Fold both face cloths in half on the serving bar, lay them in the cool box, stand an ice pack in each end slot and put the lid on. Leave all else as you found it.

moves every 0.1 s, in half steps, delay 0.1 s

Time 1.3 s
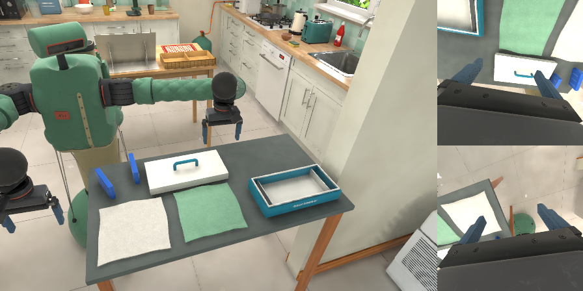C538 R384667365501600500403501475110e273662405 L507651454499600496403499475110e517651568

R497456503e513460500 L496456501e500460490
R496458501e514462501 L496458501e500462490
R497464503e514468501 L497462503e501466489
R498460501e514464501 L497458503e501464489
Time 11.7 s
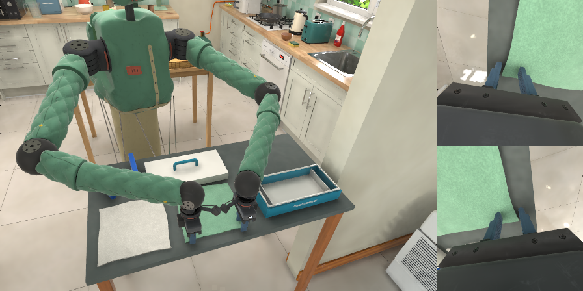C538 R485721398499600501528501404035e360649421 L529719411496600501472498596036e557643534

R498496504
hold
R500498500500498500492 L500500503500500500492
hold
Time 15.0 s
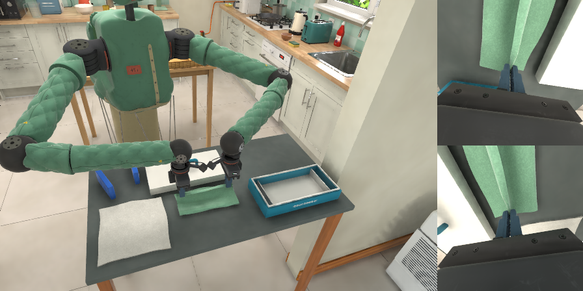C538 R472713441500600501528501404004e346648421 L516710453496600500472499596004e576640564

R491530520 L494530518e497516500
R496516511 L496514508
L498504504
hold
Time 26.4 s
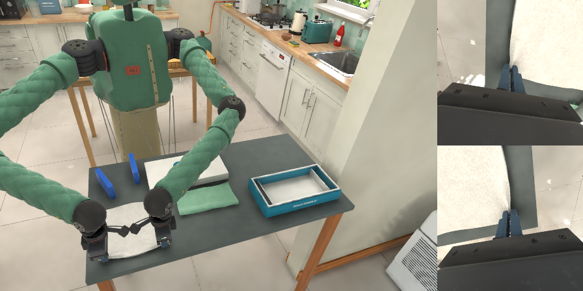C538 R416717376499600501529501404004e302640429 L460715389496600501471498596005e519644502

R485434548 L488430546e521472506
R481434562 L482432561
R478444574e466484512 L483446571
R476460579e469488512 L480464580
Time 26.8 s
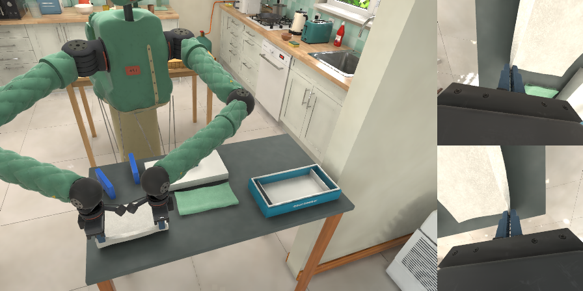C538 R412704389499600500529500404004e292636432 L457702401497600500471499596005e529638506

R478480577e472494513 L476480581
R479500579e474502513 L476498579
R476514579e471508516 L476512579
R478528572e477512513 L478526572
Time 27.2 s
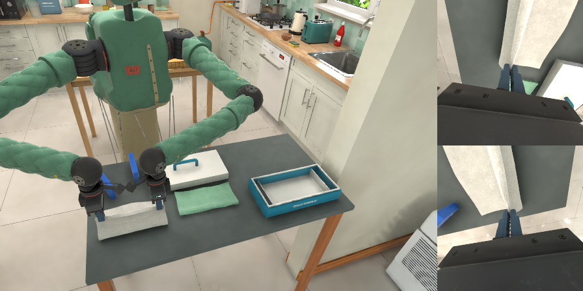C538 R407704406499600500529500404004e284634436 L452701418496600500471499596005e537638512

R481536562 L482534564
R483542552 L485544551
R484544541 L489546540
R490538529 L490538529
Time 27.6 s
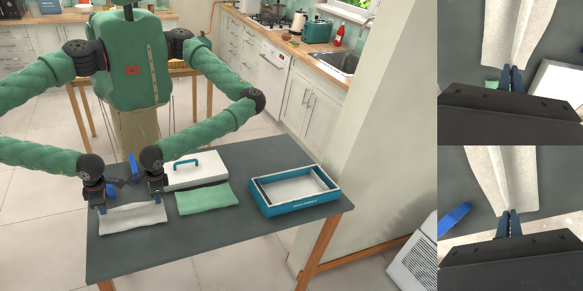C538 R403713417499600500529501404004e280637439 L448710429496600501471498596005e540644516

R495530519 L494528518
R499514511 L498514510
hold
hold
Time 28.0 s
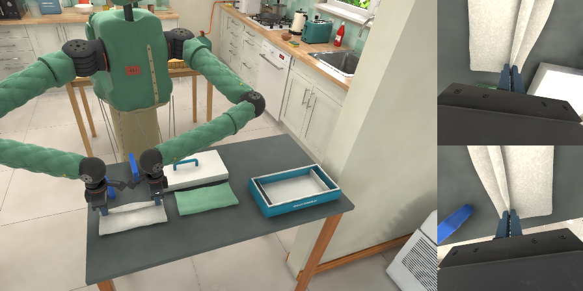C538 R402718419499600501529501404004e279638439 L447715431496600501471498596005e540647517

R500498503
hold
hold
R500498503 L498496504
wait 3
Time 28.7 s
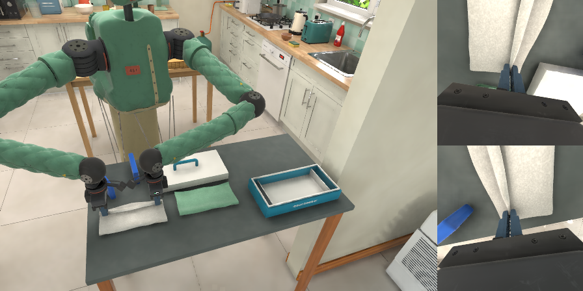C538 R402718419499600501529501404004e279639440 L447715431496600501471498596005e540647517

R501498502500500500532 L501498502500500500531
hold
R500496503
R500496503
hold
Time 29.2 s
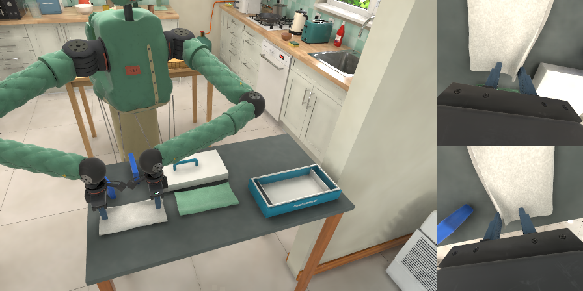C538 R402718419499600501529501404036e279639440 L447715431496600501471498596036e540647517

hold
R499490508 L499490508
R495476519 L497476518
R495454522 L495456522e503480497
R499432514 L495432517e503466495
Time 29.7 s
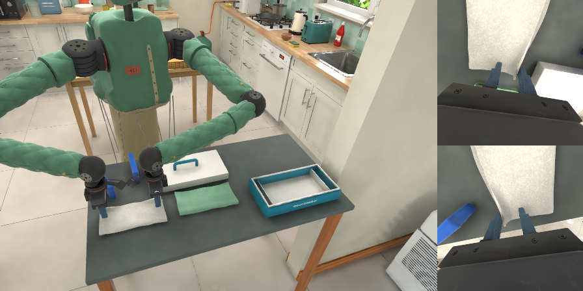C538 R401715421499600501529501404036e277637440 L447712433496600501471498596036e541644517

R507430489 L502430490
R517446455 L515450455
R524472429e539498476 L526478427500500500500
R529490415e547500472 L530494416
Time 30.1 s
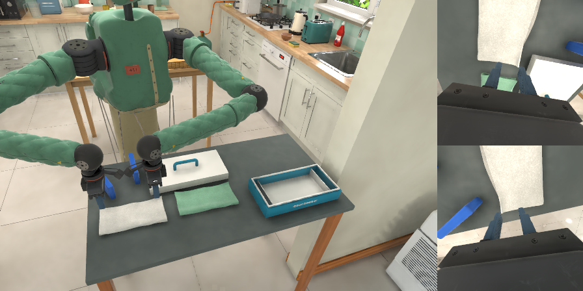C538 R404702416499600501529501404036e281634438 L448700427496600501471498596036e539638514

R524506431 L525508433
R514518460 L515518462
R506520485 L507518487
L502508499
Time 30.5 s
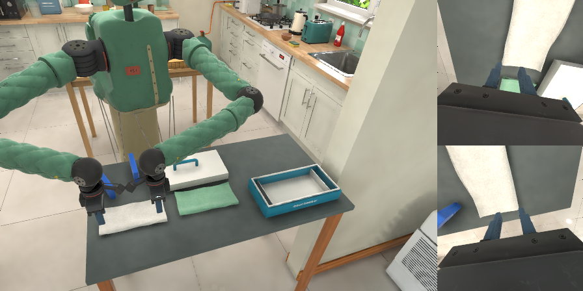C538 R408706402499600501529502404036e286635435 L453703414496600501471498596036e535640511

L500498503
hold
hold
hold
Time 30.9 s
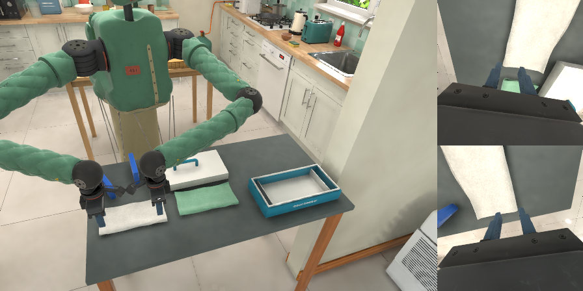C538 R408706402499600501529501404036e286635435 L453704414496600501471498596036e535640511

hold
hold
L501496502
R503496503
hold
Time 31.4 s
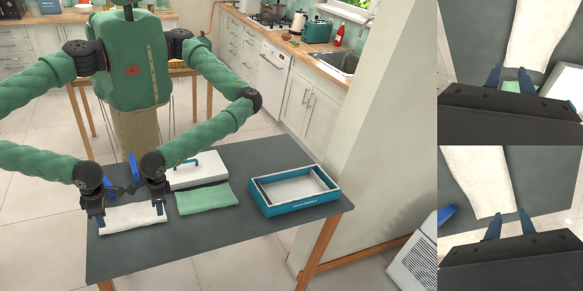C538 R408706402499600501529501404036e286635435 L453704414496600501471498596036e535640511

R501496502 L500498503
R501502502 L500504503
R505532496 L499534498
R508564494500498500500 L499564493e476534489
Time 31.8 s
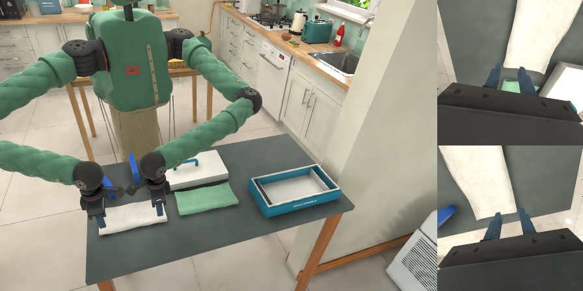C538 R408709401499600501529501404036e287637435 L453707414496600500471498596036e534642511

R506568495 L498568494500498500500
R503546495 L500546500
R500520500 L501522504
R501502504499500498500
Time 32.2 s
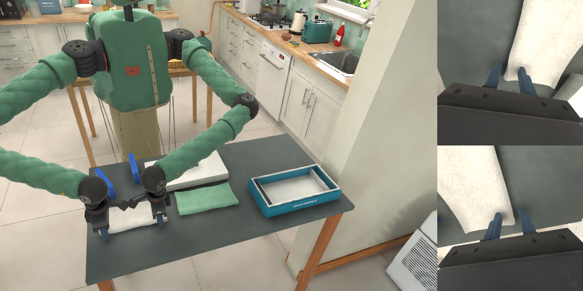C538 R409720400499600501529501404036e289641434 L452718412496600501470498595036e532647511

hold
hold
R500498503500500500492 L501502502500500500492
R500498503
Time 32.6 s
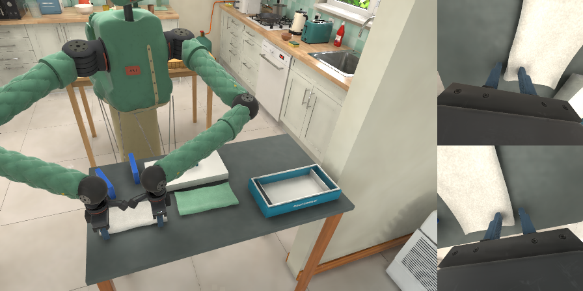C538 R409720400500600501530501404036e289641434 L452718412496600501470498595036e532647511

L501500504
R501498502500500500492 L503500503499500498492
hold
R500498500498500501492 L503500500498500501492
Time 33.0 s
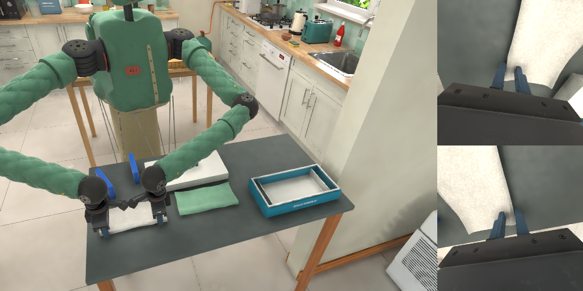C538 R409720400500600501530501405021e289641434 L452718413496600501470498595020e532647511

hold
R501498502499500498494 L503500503499500498494
hold
R500500503500500500497 L500500503500500500497
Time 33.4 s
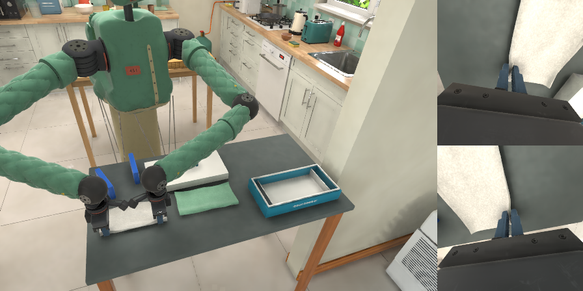C538 R409720400500600501530501405007e289641434 L452718413496600500470499595008e532647511

hold
hold
hold
R501500502500500500497 L503500503500500500497
hold
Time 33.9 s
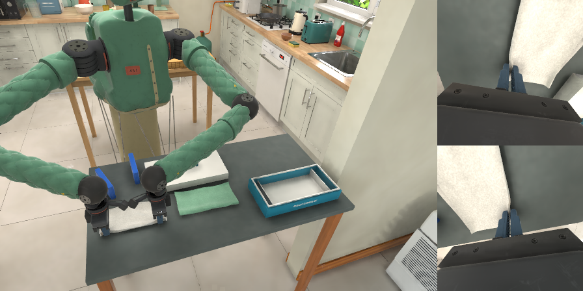C538 R409720400500600501530501405004e289641434 L452718412496600501470498595006e532647511

hold
R498474507e505490496 L499476508
R496444514 L496448514499500498497
R495416522 L494418518
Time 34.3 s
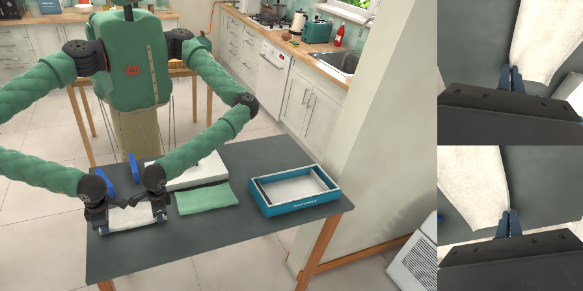C538 R409715401500600501530501405004e288638435 L452713413496600500470498595005e533644511

R494400528 L495400522e509456498
R497394528 L496394527e509452498
R505396525 L501396527e513454503
R527408530 L527410530
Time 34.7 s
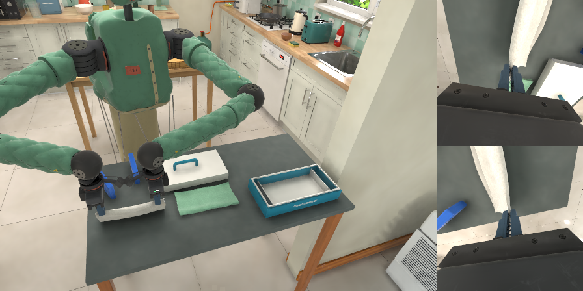C538 R408694406500600501530501405004e285632435 L451692418497600500470499595005e538633512

R553422534 L555424533501500502500
R579444534e573492464 L582444534
R596458536e591498460 L596460536
R599466536e595498462 L600466537
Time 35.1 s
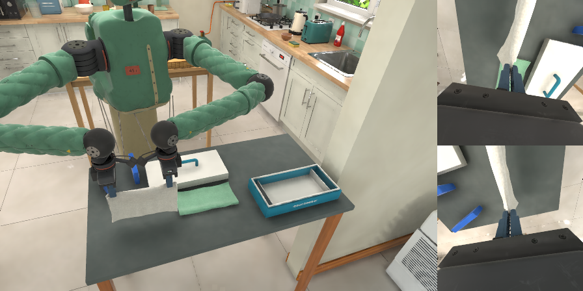C538 R424681413500600501530501405004e298629429 L467680425496600500470499595005e550627522

R598466539 L601462539
R596464538 L597464540e548486556
R597464540 L595464541e546484560
R598472539e609502476 L598472541e542492558
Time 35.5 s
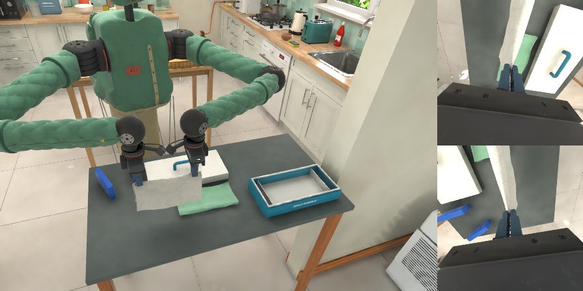C538 R445674421499600501530501405004e318626422 L489672433496600500470499596005e562623537

R601480539e613510480 L601480539e542496558
R601490536e613510483 L604490539e535504559
R599486533 L603488538e533498556
R600496537 L601496539
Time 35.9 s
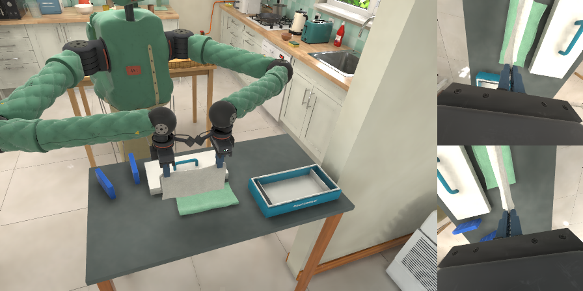C538 R467671428499600501530501405004e341626418 L511670440496600500470498595005e572621552

R602498541 L602494541
R602500541 L602494541
R602500541 L603496538502498499500e523500554
R603500538499498498500e615506515 L600498537
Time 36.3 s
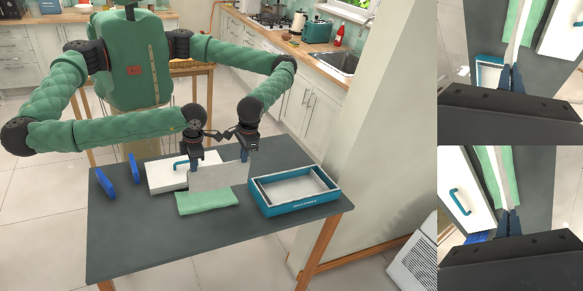C538 R490671436499600501530501405004e364628419 L534669449496600501470498595005e579621567

R601498536e613498519 L599496536
R601496536 L600496537499498498500
R597500537 L598502539
R597496534 L600498535
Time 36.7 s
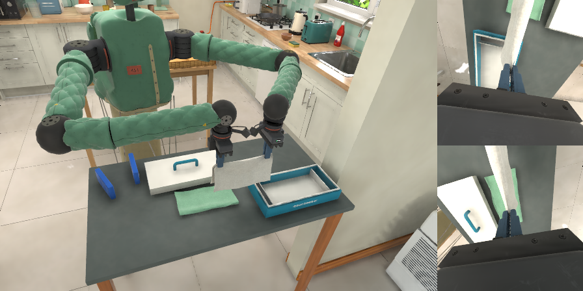C538 R513672444499600501531501405004e387627423 L557670456496600500469498595005e584621581

R599496533 L597500534
R600498535e611498544 L596498536
R603496538499498498500e618494554 L597494537e508500529
R603494535e615496559 L600494537e506498523
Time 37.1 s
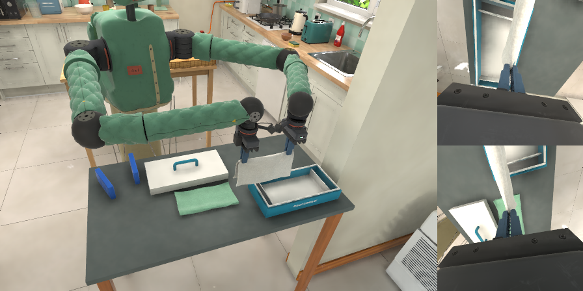C538 R536672451499600501531501405004e409625431 L579670464496600500469498595005e586621591

R603496535e615500566 L600494537e505502519
R597500534e608502570 L598498539e504508517
R590502532e602504572 L591500537499498498500e502508509
R562514522e578512558 L564512525e500512500
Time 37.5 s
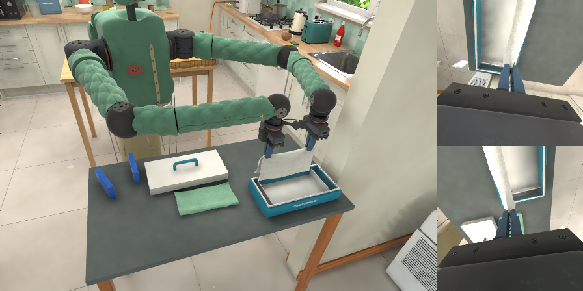C538 R558672459499600501531501405004e431624444 L601670472496600500468499595005e587621599

R528526509e545518536 L529522510e499514486
R504518499 L506514501
R496504498
hold
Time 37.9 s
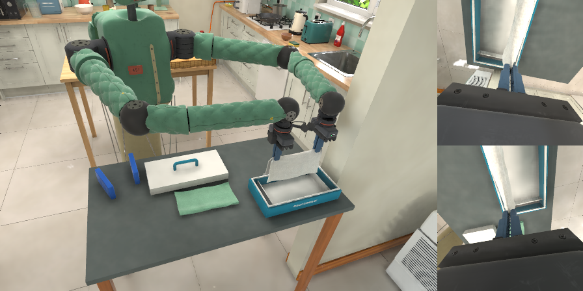C538 R562676459500600501531501405004e434625447 L606674473496600500468499595005e587622600

hold
hold
L498498501
hold
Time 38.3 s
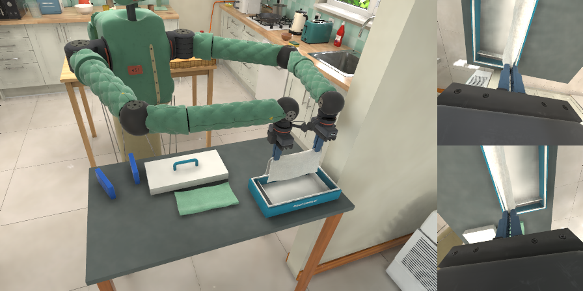C538 R563676460500600500531500405004e434625447 L606674473496600500468499595005e588622600

R492496499 L493496498
hold
hold
L497496503
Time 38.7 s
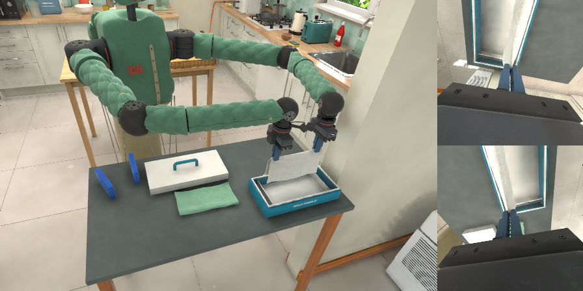C538 R562676459500600501531501405004e433625446 L605674473496600500468499595005e588622600

hold
hold
hold
hold
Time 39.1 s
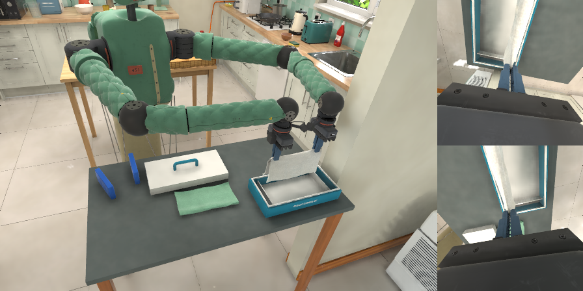C538 R562676460500600500531500405004e434625446 L605674473496600500468499595005e587622600

hold
hold
hold
hold
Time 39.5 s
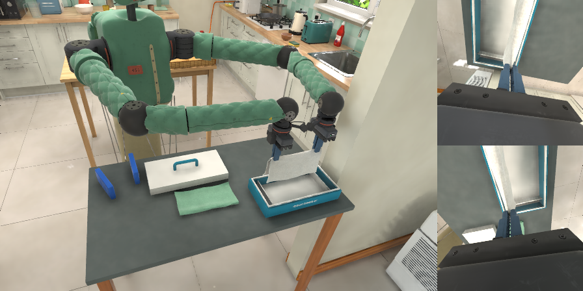C538 R562676460500600500531501405004e434625446 L605674473496600500468499595005e588622600

hold
hold
hold
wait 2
R497512505 L497512503
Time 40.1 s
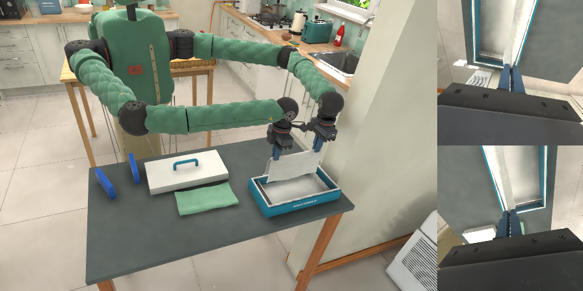C538 R562676460500600500531501405004e434625446 L605674473496600500468499595005e588622600

R498530510 L497528505
R497544515 L493540511
R494546518 L493542516
R490544519 L491542518
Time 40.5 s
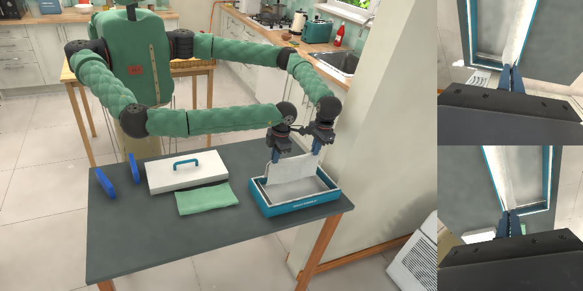C538 R562684462500600500531501405004e434631447 L605682475496600500468499595005e588625602

R490542513 L493542513
R498534494 L499534496
R505530475 L507528477
R512522457e529506526 L513522456e493514431
